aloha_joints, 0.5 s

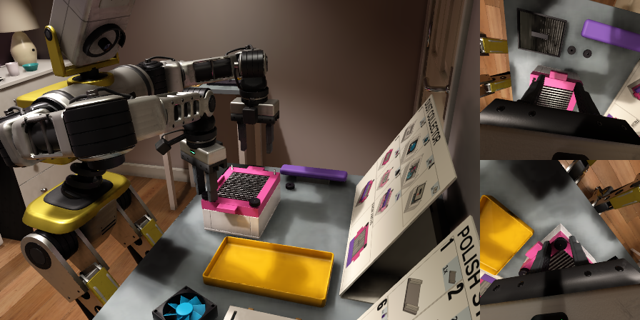R joints 107 21 -101 117 -78 79 33, 325 -27 900, 0 0 -100, -87 49 0, 36. L joints 91 45 -78 116 -84 101 163, 381 157 940, 0 0 -100, 100 1 0, 58. Torso joints 329. Base. Camera 710 -734 1351, -35 83 -43, 93 36 -6
[1.588, 0.783, -1.358, 2.026, -1.460, 1.769, 2.837, 0.52, 1.864, 0.367, -1.761, 2.050, -1.364, 1.375, 0.577, 0.33, 0.329, 0.000, 0.000, 0.000]

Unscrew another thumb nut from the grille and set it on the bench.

[1.588, 0.783, -1.358, 2.026, -1.460, 1.769, 2.837, 0.52, 1.859, 0.365, -1.766, 2.051, -1.371, 1.371, 0.580, 0.29, 0.329, 0.000, 0.000, 0.000]
